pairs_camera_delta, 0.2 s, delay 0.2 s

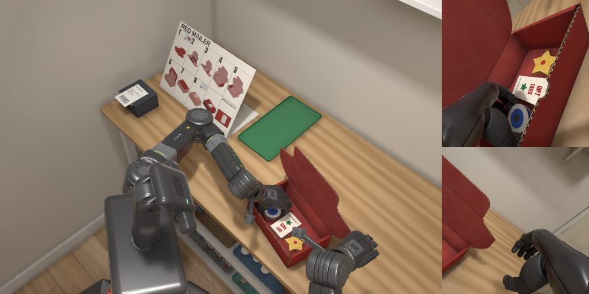R 326 270 1047, 20 48 85, 74 -64 19, 44, tips 15 17 124, 21 77 125, 4 76 125, -12 77 121, -27 79 110. L 178 217 1394, 4 48 88, -100 1 4, 49, tips 15 -12 125, 21 -76 126, 4 -76 126, -13 -69 121, -28 -90 109. Base. Camera 2045, -1 -63 -78

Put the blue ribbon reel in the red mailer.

R: position x=+11 y=-59 z=+19 rotation rx=+0.5 ry=+4.1 rz=+4.1 grip=-1 thumb thumb_x=+0 thumb_y=+1 thumb_z=+0 index index_x=+0 index_y=+0 index_z=+0 middle middle_x=+0 middle_y=+0 middle_z=+0 ring ring_x=+0 ring_y=+0 ring_z=+0 little little_x=+0 little_y=+0 little_z=+0 | L: position x=+0 y=+0 z=+1 rotation rx=+0.0 ry=+9.5 rz=+11.2 grip=-15 thumb thumb_x=+1 thumb_y=-18 thumb_z=-2 index index_x=+0 index_y=+11 index_z=-2 middle middle_x=+0 middle_y=+7 middle_z=-2 ring ring_x=+0 ring_y=+0 ring_z=+0 little little_x=+0 little_y=+0 little_z=+0 | base forward=+0 left=+0 turn_left=+0.0
